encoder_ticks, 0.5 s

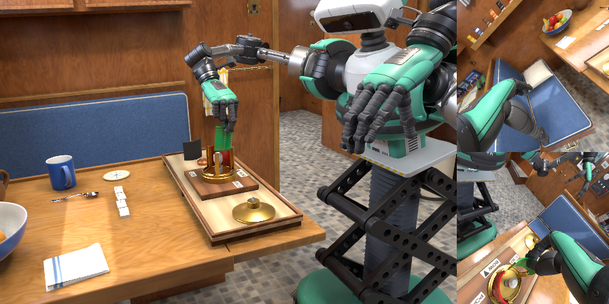R joints 125 53 -104 101 136 -72 -64, 471 -116 203, 0 1 -100, -26 96 1, 0, tips 15 39 125, 24 51 126, 5 54 125, -10 43 56, -22 42 51. L joints 28 67 35 124 77 -109 20, 410 400 300, 0 0 -100, -100 0 0, 96, tips 15 12 123, 21 -106 124, 4 -106 125, -13 -107 122, -28 -104 102. Torso joints 155. Base. Camera 807 832 471, -31 -89 -32, -94 35 -5
3474,2645,863,3199,3597,1233,1324,0,15,39,125,24,51,126,5,54,125,-10,43,56,-22,42,51,2361,2810,2447,3459,2927,803,2280,96,15,12,123,21,-106,124,4,-106,125,-13,-107,122,-28,-104,102,155,0,0,2048

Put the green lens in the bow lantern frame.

3448,2591,876,3119,3643,1140,1278,0,18,60,117,22,45,123,5,47,122,-10,43,56,-21,41,52,2361,2810,2447,3460,2926,803,2280,96,15,12,123,21,-106,124,4,-106,125,-13,-107,122,-28,-104,102,155,0,0,2048
